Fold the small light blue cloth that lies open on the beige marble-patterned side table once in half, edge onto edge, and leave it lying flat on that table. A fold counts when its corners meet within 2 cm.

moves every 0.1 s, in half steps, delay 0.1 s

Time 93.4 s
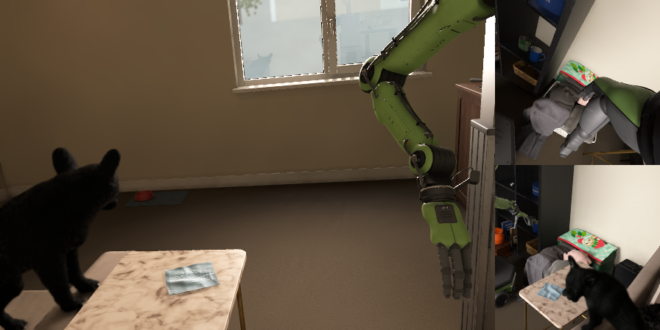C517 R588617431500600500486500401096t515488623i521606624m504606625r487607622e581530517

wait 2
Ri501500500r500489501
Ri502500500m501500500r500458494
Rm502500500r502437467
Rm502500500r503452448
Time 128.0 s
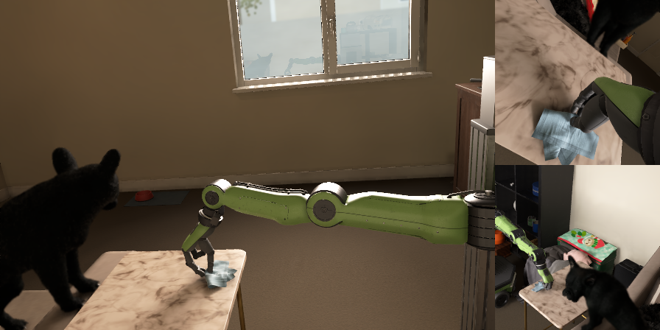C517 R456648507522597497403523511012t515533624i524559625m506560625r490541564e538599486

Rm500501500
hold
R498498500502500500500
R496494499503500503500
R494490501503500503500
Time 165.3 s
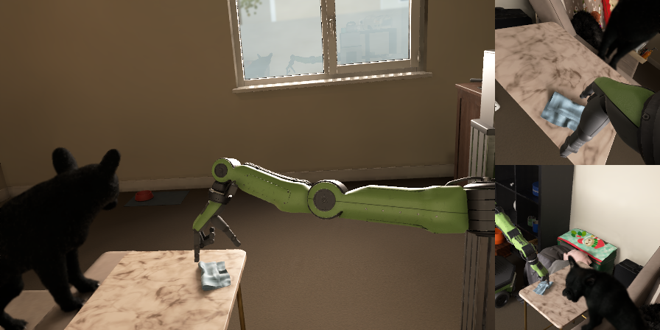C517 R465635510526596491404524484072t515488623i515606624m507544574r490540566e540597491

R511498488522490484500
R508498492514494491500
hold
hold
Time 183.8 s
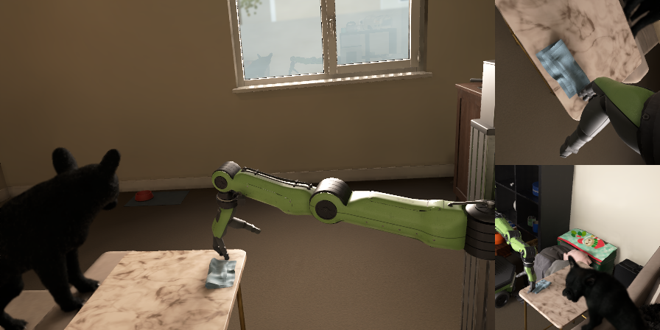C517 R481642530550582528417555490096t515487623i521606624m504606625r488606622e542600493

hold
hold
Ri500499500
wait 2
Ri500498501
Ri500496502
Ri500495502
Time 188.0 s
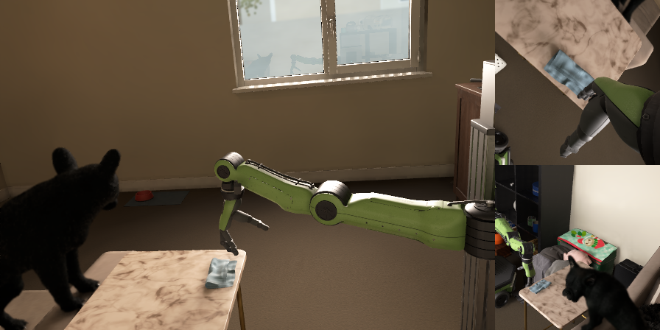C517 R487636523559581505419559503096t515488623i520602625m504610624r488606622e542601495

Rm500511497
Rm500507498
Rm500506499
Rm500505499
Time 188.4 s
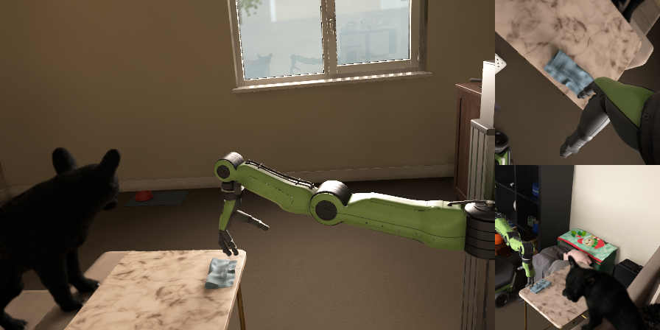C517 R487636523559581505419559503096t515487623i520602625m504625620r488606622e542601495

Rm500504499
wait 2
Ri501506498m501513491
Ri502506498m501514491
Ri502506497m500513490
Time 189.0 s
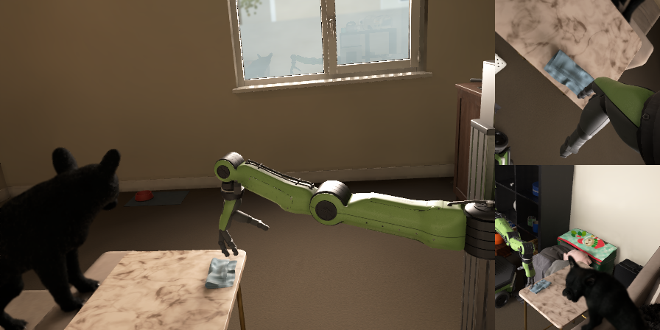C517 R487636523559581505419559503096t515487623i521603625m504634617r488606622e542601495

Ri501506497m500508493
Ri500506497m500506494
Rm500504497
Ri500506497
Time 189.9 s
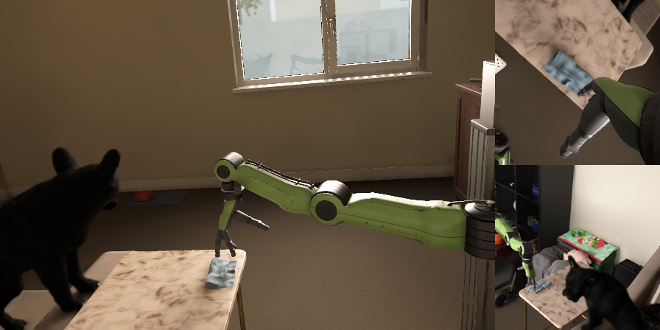C517 R487636523559581505419559503096t515487623i522610622m504653602r488606622e542601495

R502498500i500506497
R508498500501498494500i500506497
R516496502505498489500i500506497
R520496502505496487500i501506497
R520498502503496486500i501506497
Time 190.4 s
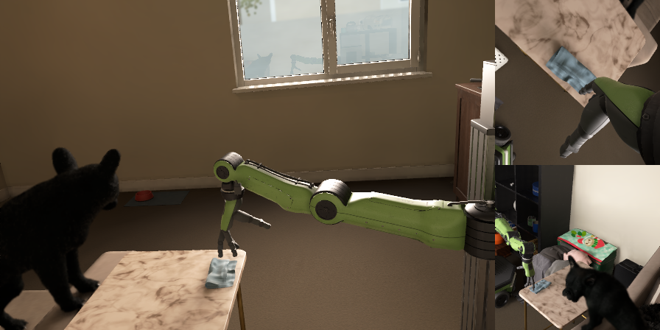C517 R490635523563578507422563503096t515487623i522614621m504653602r488606622e542601494

R514498501i501506497
R506498499501500496500i500506496
Ri500506496
R500500500i500504497
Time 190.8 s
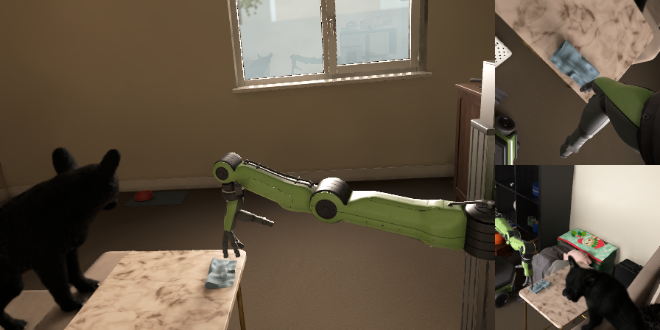C517 R492635523567574509425567503096t515487623i523620618m504653602r488606622e542600494

Ri500505497
hold
Ri501506496
Ri501505496
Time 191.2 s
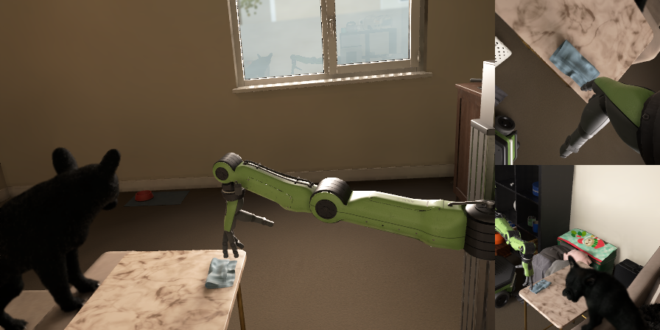C517 R492635523567574509425567503096t515487623i523624615m504653602r488606622e542600494

hold
hold
Ri500504497
hold
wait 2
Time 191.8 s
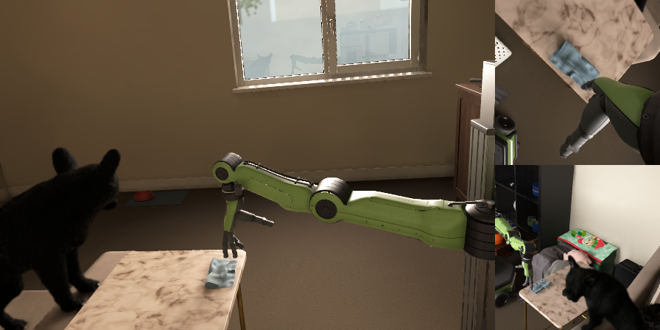C517 R492635523567574509425567503096t515487623i523627613m504653602r488606622e542600494

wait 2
Ri499488507m500488511r498514494
Ri498490506r497514494
Ri498489506m500487511r497514494
Ri499490504m500486509r498513492
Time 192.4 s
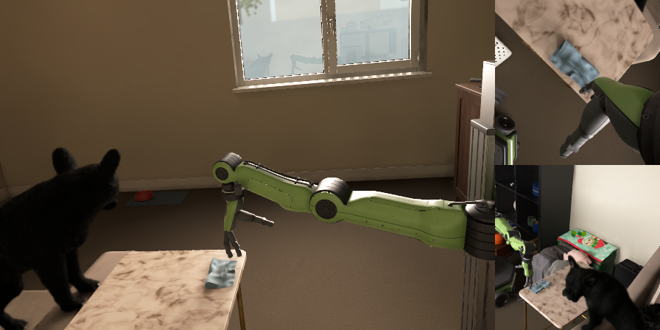C517 R492635523567574509425567503096t515487623i522614621m504642612r485619617e542600494

Rm500488507r498513492
Rm500491505r499513491
Rm500493503r499512490
Rm500494502r499510490
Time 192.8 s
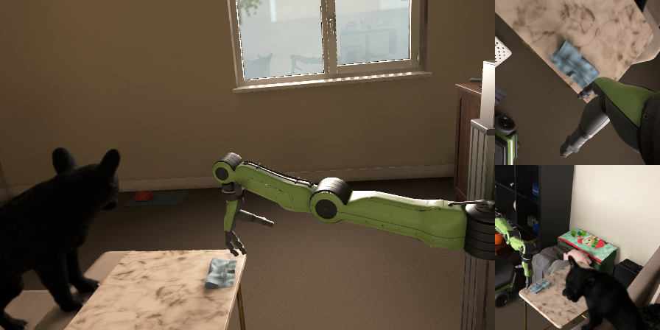C517 R492635523567574509425567503096t515488623i521602626m504628621r483636606e542600494

Rr499507493
hold
hold
Ri501506498m500487504
Rm499485505
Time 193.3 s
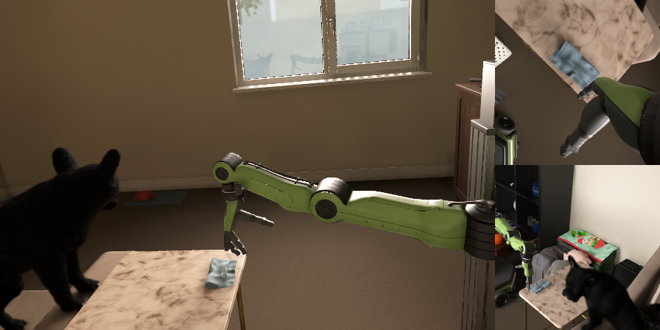C517 R492635523567574509425567503096t515488623i521601626m504623622r482645597e542600494

Ri501506498m499486504
Ri501506497m500491501
Ri501506497
Ri501506497m500496499
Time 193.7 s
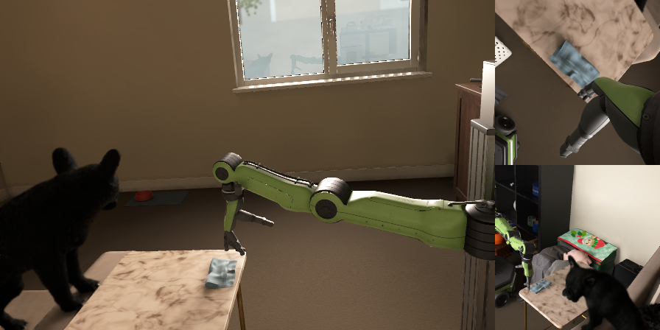C517 R492635523567574509425567503096t515488623i522607624m504606627r482645597e542600494

Rm500496499
Ri500506497m500496499
Ri500506497
Ri500506497
Ri501506497
Ri501506497
Ri500506497r501494506
Ri500506497
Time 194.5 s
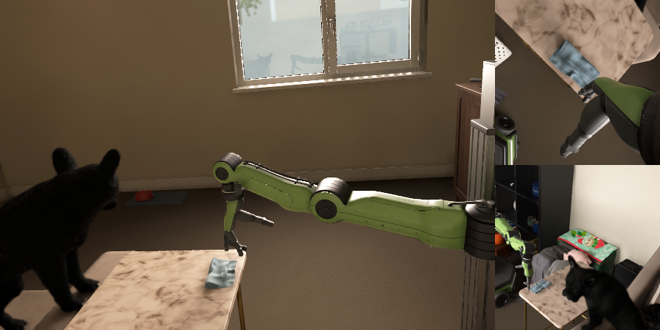C517 R492635523567574509425567503096t515488623i523612622m504599625r482645597e542600494

Ri500506497r501496504
Ri500506497
Ri500506497
hold
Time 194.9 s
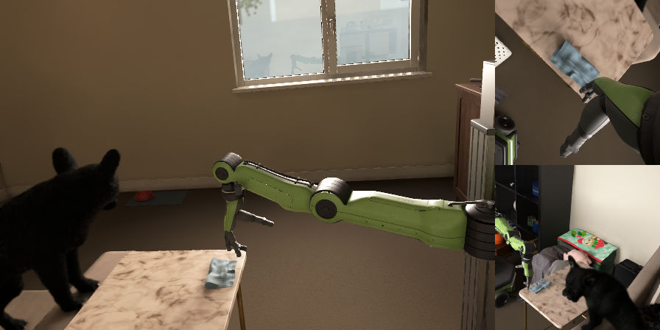C517 R492635523567574509425567503096t515488623i523618619m504599625r483640603e542600494

hold
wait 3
R495502493495498505500
R491504488490496508500
R491506486488496508500
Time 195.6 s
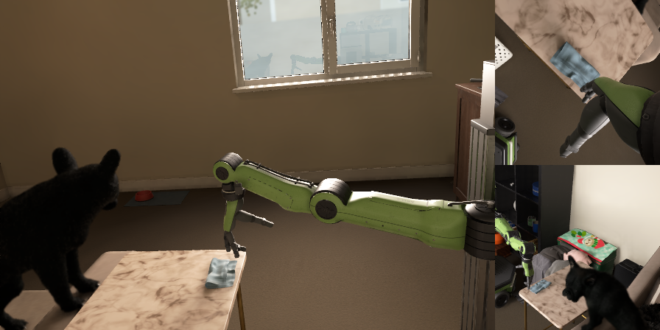C517 R491635522565576507424565501096t515488623i523620618m504599625r483640603e542600494

R492508488490498506500
R494510492493498505500
R495512495
R498512498498500500500
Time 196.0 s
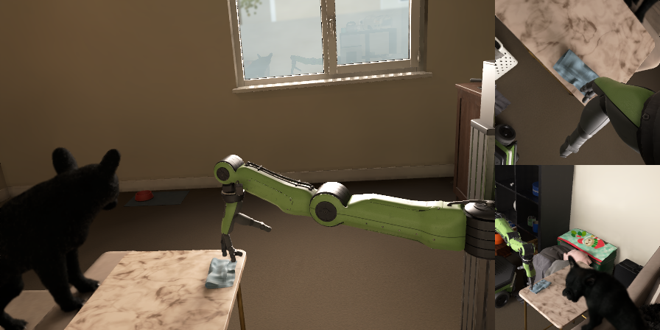C517 R489637520562579504422562495096t515488623i523620618m504599625r483640603e542602494

R500510498
R500506500
hold
hold
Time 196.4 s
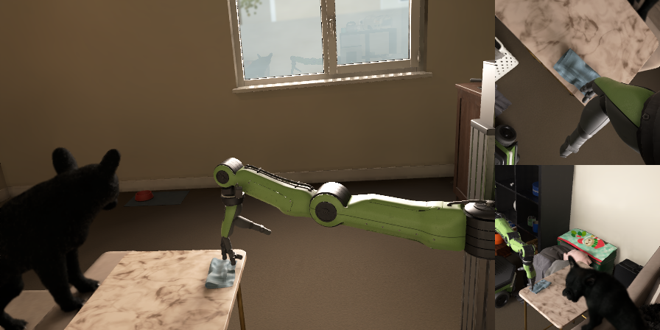C517 R489639520562578503422562495096t515488623i523620618m504599625r483640603e542602494

hold
R500500500502500498500
R500500498505500497500
R500502498505500497500
R500502498505500497500
R500502498
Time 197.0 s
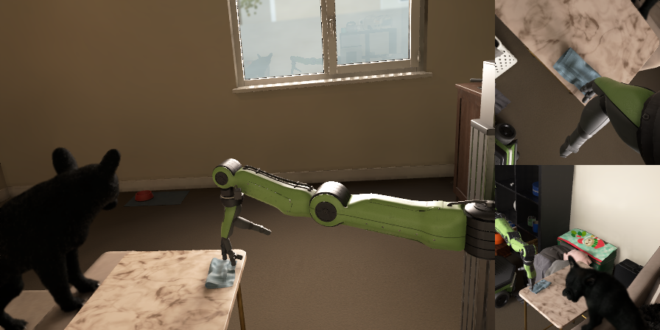C517 R489639520564577505423564497096t515488623i523620618m504599625r483640603e541602493

R498502498502500498500
R500502498502500498500
hold
hold
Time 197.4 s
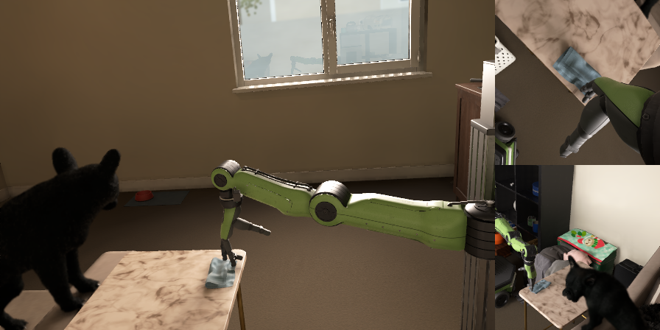C517 R489640519564576507424565498096t515488623i523620618m504599625r483639603e541601493

Rr501494505
hold
hold
R502502500
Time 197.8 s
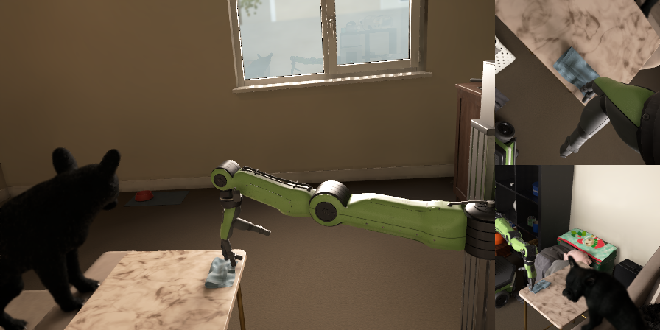C517 R489639519564576507424565498096t515488623i523620618m504599625r484635607e541601493

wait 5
R502498498500500498500
R502494498502500498500
R500490498
R500490500502500500500
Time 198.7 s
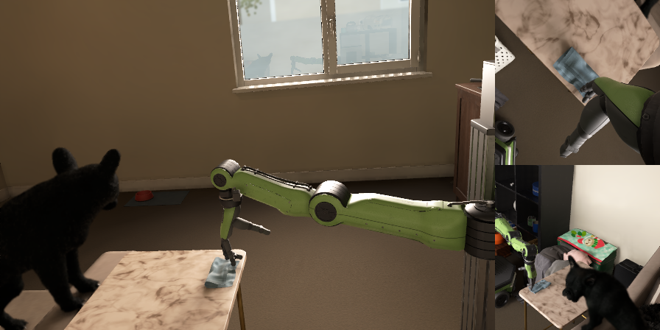C517 R489639519565576508424565499096t515488623i523620618m504599625r484634608e541601492

R498490500503500503500
R496492499
R496496499
hold
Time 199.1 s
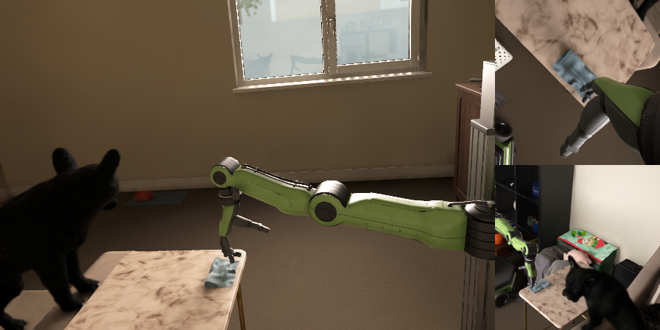C517 R488637519564577509423564500096t515488623i523620618m504599625r484634608e541601492

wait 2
R500498500i499493503m500510499r499505496
hold
Rm500508499
Rm500503500
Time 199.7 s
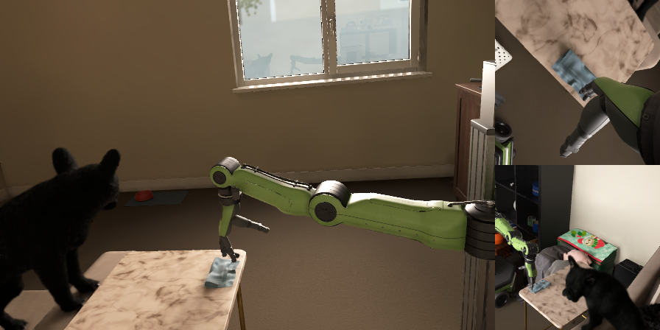C517 R488637519563577509423564500096t515488623i522612622m504607625r484638605e541601492

hold
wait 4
Ri501507497
hold
hold
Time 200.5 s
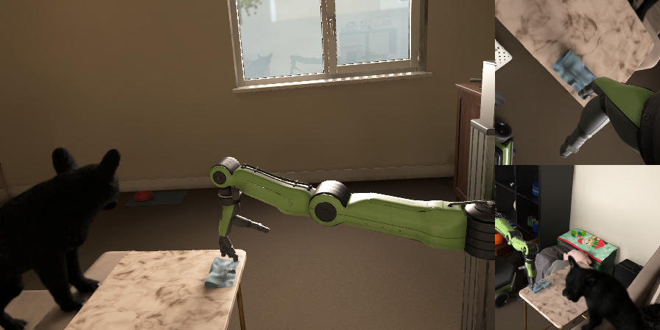C517 R488637519563577509423564500096t515488623i522610622m504610625r484639604e541601492

hold
hold
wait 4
R502502502498500502500
R503506505494500501500
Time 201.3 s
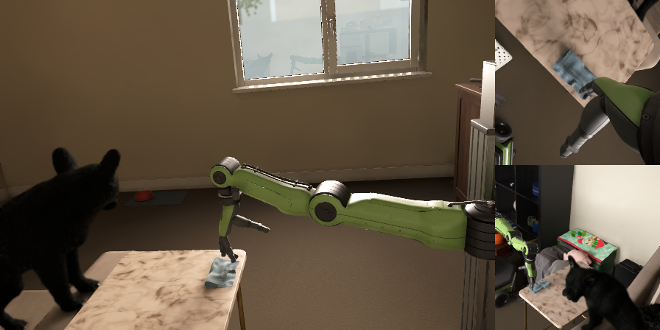C517 R488637519563577509423564500096t515487623i522616620m504610625r484639604e541601492

R503508505494500501500
R503508503496500501500
R502506500498500500500
R500506500
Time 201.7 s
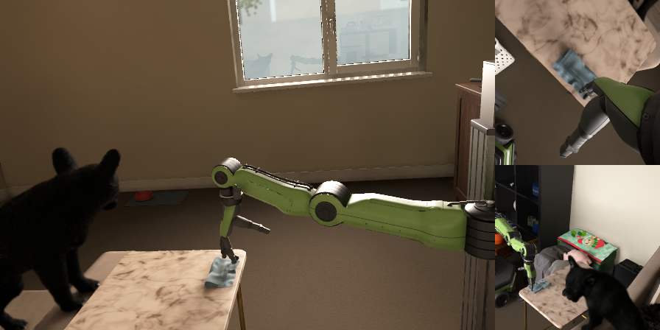C517 R489639520563578506422563497096t515487623i522616620m504610625r484639604e541601493

R500506500
R500506500502500498500
hold
hold
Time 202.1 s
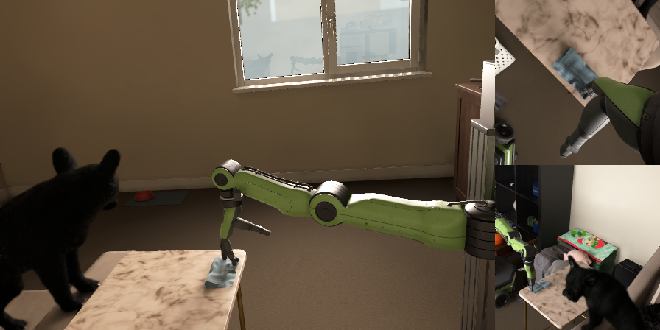C517 R489640520563577507423564498096t515487623i522616620m504610625r484639604e541601493

hold
R500502498
Rr501494505
Rr501493506
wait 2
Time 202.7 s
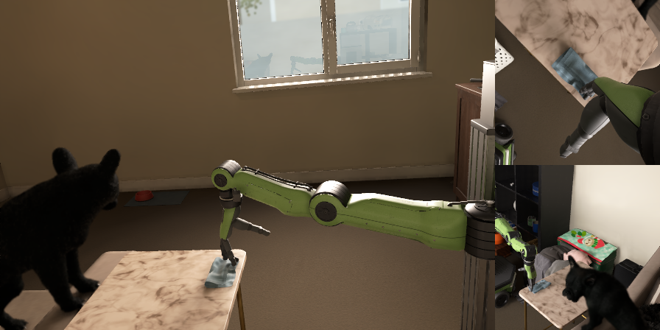C517 R488640520563577507423563498096t515487623i522616620m504610625r484635607e541601493

hold
hold
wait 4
Rr499507494
hold
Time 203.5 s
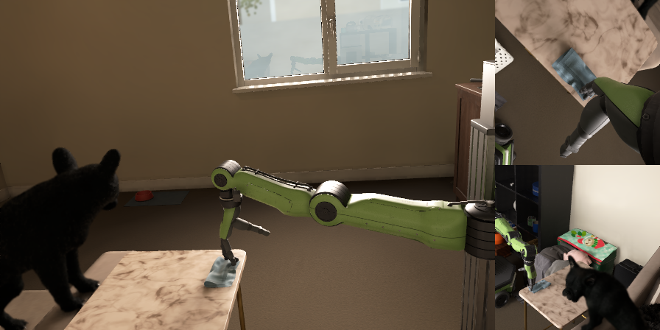C517 R488640520563577507423563498096t515487623i522616620m504610625r484633609e541601493

hold
hold
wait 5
R502492498502500498500
R500482498504498499500
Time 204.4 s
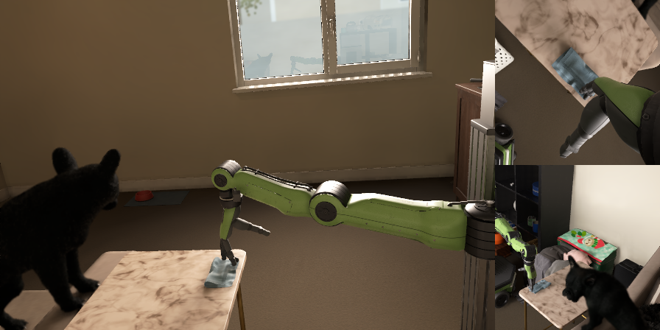C517 R488640520563577507423563498096t515487623i522616620m504610625r483639604e541601493

R496478501501496506500
R491478504495492513500
R484486507491486521500
R478492507488484524500
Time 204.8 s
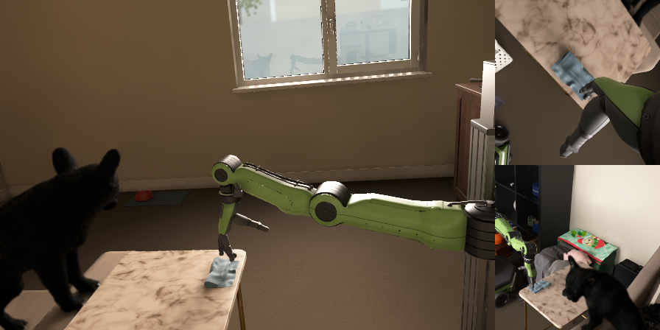C517 R487636520559580509420560496096t515487623i522616620m504610625r483640603e541602493

R476494507488484526500
R475496509489484528500
R475496509489484528500
R475498509489486528500
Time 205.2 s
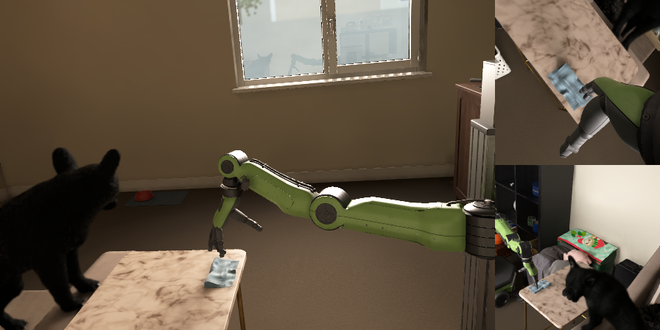C517 R481635522542590508412543481096t515487623i522616620m504610625r483640603e542606495

R475500509491488531500
R475504511491488531500
R475508509489490530500
R475514509489492532500
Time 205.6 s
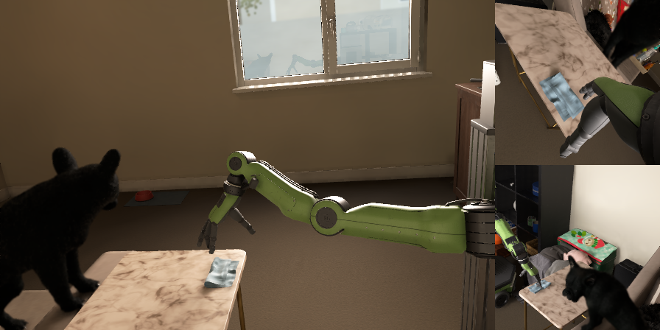C517 R475636524521598505407521470096t515487623i522616620m504610625r483640603e542611496

R473518510489494532500
R475520511489498530500
R486512507494500519500
hold
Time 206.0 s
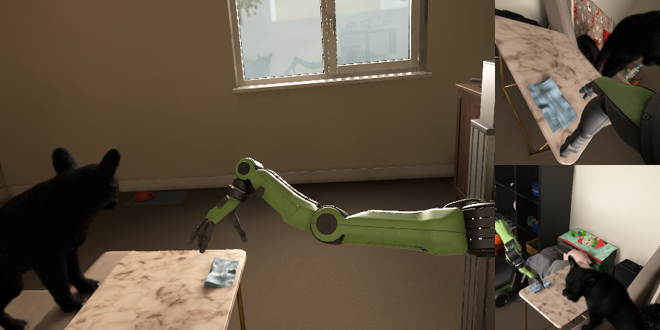C517 R469639526498600497406497465096t515487623i522616620m504610625r483640603e542618495

R500498500
hold
hold
Ri499499501m500493501r500498501
Ri496495502m500465496r501476514
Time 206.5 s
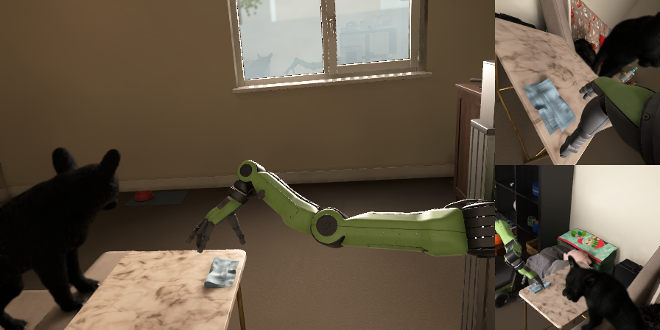C517 R468640526495600496406494465096t515487623i522616620m504610625r483640603e542619494

Ri494492503m501443475r503431513
Ri494492503m502449456r506409478
Ri497495502m502473457r505433451
Rr503474456
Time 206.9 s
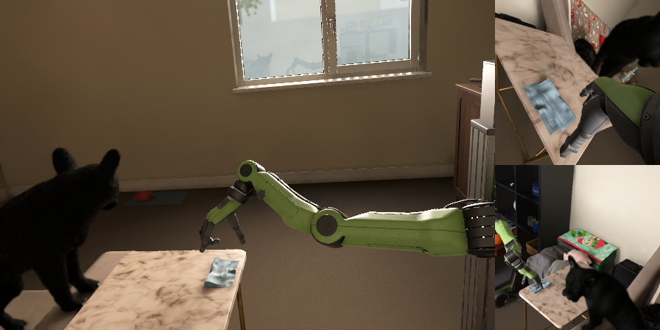C517 R468640526495600496406494465077t515487623i516608623m505552599r487566613e542619494

hold
Rr501499494
Rt500510501i500496501r500500496
R500502498t500518502i500488502r500501497
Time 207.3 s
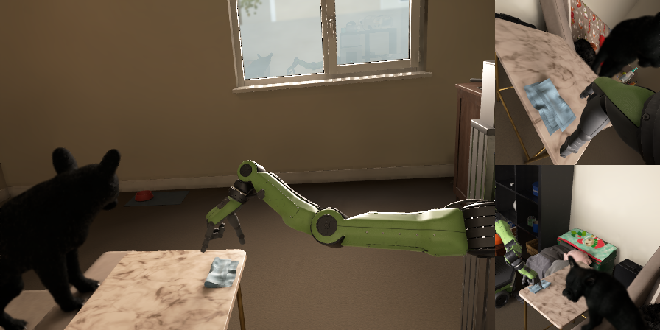C517 R468640526495600496406494465072t515488623i515606624m506544575r490539569e542619494

R502504498t500516501i500488501
R502504500498500500500t500513500i500487500e500502500
R502502500t500511500i500488500e502498502
R500502500t500512500i500488500
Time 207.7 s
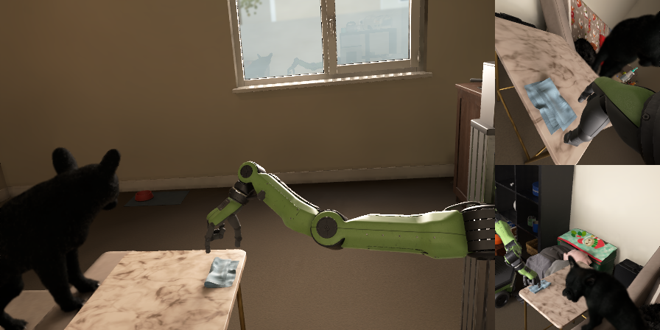C517 R468641526495600496406494465046t515506624i515591625m506544575r490540566e542620494

R500508500t500512500i500488500
R500504500t500509500i500488500
R502502500500500500500t500508500i500488500
R502504500t500508500i500490500
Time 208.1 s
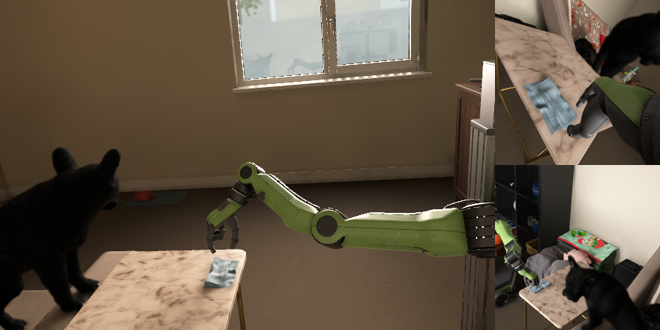C517 R468641526495600495407494465024t515521624i515575625m506544575r490540566e542619494

Rt501507498i501492498m500500499r500500499
R500504500498500500500t500501500i499497500r500499500
R500504498t500504499i500495499r500499500
R500504500t501516496i502484495m500500498r500500498
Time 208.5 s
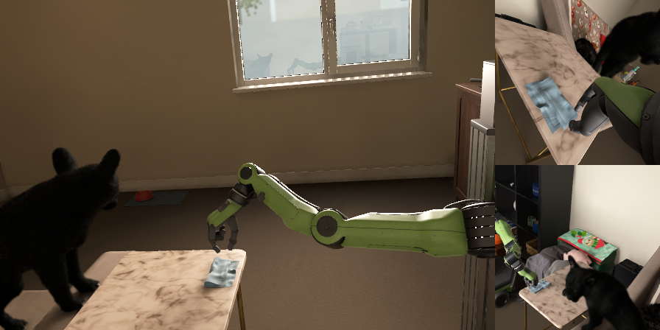C517 R469642526495600494407494465011t515528624i516565625m506544574r490540566e542620495

R502504500t500502500i500498500m500500501r500501500
R502504500t501509498i501492498m500500499r500501499
R500504500t499492503i498510503m500500501r500500501
R500504500500500500500m500500501r500500501
